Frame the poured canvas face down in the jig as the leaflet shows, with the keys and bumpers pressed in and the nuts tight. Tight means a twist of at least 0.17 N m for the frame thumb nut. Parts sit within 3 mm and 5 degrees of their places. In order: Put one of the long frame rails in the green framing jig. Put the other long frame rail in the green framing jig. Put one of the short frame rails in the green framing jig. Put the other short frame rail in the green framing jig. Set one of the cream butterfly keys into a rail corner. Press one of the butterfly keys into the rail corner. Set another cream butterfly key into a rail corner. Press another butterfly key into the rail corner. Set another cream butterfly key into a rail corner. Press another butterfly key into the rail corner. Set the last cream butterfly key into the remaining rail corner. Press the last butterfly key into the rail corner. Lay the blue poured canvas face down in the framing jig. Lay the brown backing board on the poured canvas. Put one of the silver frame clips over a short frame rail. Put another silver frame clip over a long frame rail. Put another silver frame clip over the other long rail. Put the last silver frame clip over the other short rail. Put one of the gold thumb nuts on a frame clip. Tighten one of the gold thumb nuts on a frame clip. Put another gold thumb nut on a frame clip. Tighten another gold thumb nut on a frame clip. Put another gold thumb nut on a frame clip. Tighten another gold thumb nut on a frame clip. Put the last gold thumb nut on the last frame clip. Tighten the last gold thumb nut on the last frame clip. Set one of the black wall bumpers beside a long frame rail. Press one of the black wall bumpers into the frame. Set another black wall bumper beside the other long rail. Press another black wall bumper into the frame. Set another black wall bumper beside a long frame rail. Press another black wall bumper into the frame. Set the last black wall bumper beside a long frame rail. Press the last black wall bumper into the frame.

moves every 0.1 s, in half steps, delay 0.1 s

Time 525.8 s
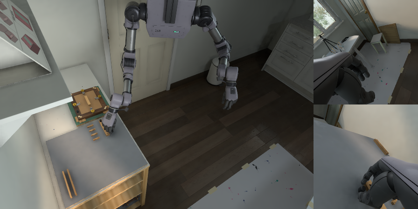C547 R442777441498600494463494407007t515531624i522563625m505544574r489540566l473538559e463712545 L629735475499600500496500600034t515477624i523429625m505429625r489460566l473462560e638690581

Rt500503500i500497500
Rt500503500i500497500
Rt500503500i500496500
Rt500500499i500499500
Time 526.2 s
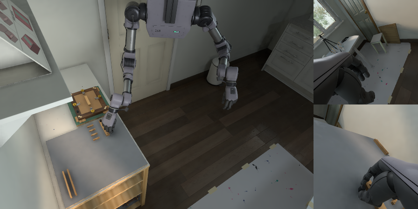C547 R442777441498600494463494407003t515534624i522560625m505544574r489540566l473538559e463712545 L629735475499600500496500600034t515477624i523429625m505429625r489460566l473462560e638690581

Rt501504498i500496498m500500499r500500499
R500498500t501509497i500492497m500500497r500500497l500500497
R500494500t501511497i499491496
R500484500m500500497r500500497
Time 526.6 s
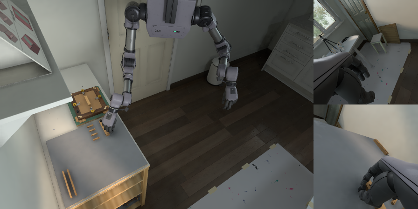C547 R442776441498600494463494407001t515535623i521559625m505544572r489540564l473538558e463712545 L629735475499600500496500600034t515477624i523429625m505429625r489460566l473462560e638690581

R502470500m500500497r500500497l500500498
R502458500m500500497r500500497l500500498
R502450500t502509498m500500497r500500497l500500498
R500452500m500500497r500501497l500501498
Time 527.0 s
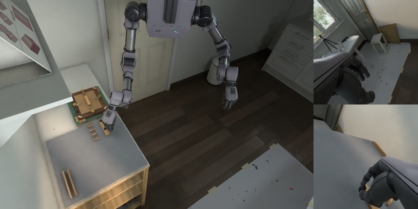C547 R442769441498600494463494407001t514536623i521558624m505544568r489540560l473538555e463713547 L629735475499600500496500600034t515477624i523429625m505429625r489460566l473462560e638690581

R500464502
R500480502m500500497r500501498l500501498
R500492500
hold
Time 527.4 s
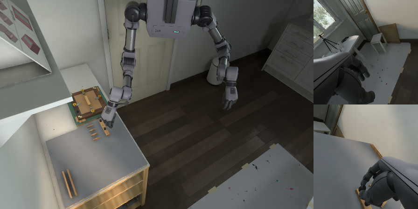C547 R442763442498600494463494407001t514535624i521558624m505544565r488541557l473539552e462713548 L629735475499600500496500600034t515477624i523429625m505429625r489460566l473462560e638690581

Rm500501498r500501499l500501499
hold
R495498509500504502500
R488494523500514502500
R477492549500526500500
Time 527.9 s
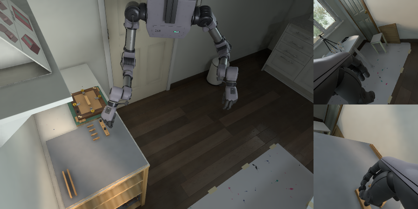C547 R442762442497600494462493408001t514535624i521558624m505545562r488542556l472540551e462713548 L629735475499600500496500600034t515477624i523429625m505429625r489460566l473462560e638690581

R463490574500538500500
R453494591500548500500
R451500595500552500500
R455502593500552502500
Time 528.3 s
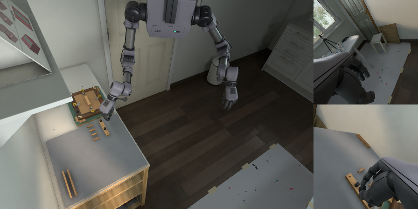C547 R434760457496600495439494421001t514535624i521558624m505545562r488542556l472540551e460713560 L629735475499600500496500600034t515477624i523429625m505429625r489460566l473462560e638690581

R455500597502554502500t503509497i499492498r500501500
R455500597502554500500
R455502595502552500500
R455502597502552502500t502510497i499490497
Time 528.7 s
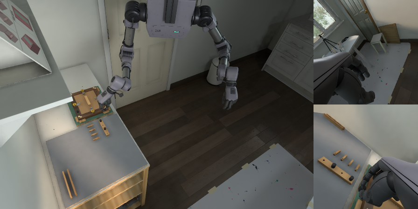C547 R425760477495600497413494450001t515536624i522559625m505545562r488543556l472540551e456711573 L629735475499600500496500600034t515477624i523429625m505429625r489460566l473462560e638690581

R453502597502554502500
R453502595502552500500
R451504595502554500500
R453502595502552502500
